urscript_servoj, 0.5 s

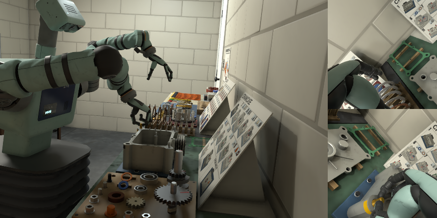R joints 120 11 -84 102 99 -101 141, 369 170 962, -1 0 -100, 98 19 -1, 1, tips 15 28 90, 18 45 92, 5 37 53. L joints 88 136 -56 128 130 -79 54, 353 424 1131, 0 0 -100, -99 -16 0, 81, tips 13 10 103, 18 -89 104, 3 -90 105. Torso joints 201. Camera 741 -872 1241, -26 95 -18, 96 28 6
servoj([2.0887, 0.1909, -1.4641, 1.7844, 1.7235, -1.7628, 2.4581]) # right
rq_move(253) # right
set_thumb([0.015, 0.028, 0.090]) # right
set_index([0.018, 0.045, 0.092]) # right
set_middle([0.005, 0.037, 0.053]) # right
servoj([1.5412, 2.3769, -0.9830, 2.2392, 2.2669, -1.3818, 0.9374]) # left
rq_move(0) # left
set_thumb([0.013, 0.010, 0.103]) # left
set_index([0.018, -0.089, 0.104]) # left
set_middle([0.003, -0.090, 0.105]) # left
set_torso([0.201])

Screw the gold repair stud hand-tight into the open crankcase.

servoj([2.1951, 0.1078, -1.5165, 1.6871, 1.9276, -1.8779, 2.7562]) # right
rq_move(255) # right
set_thumb([0.016, 0.036, 0.086]) # right
set_index([0.018, 0.036, 0.086]) # right
servoj([1.5433, 2.3797, -0.9818, 2.2407, 2.2697, -1.3822, 0.9370]) # left
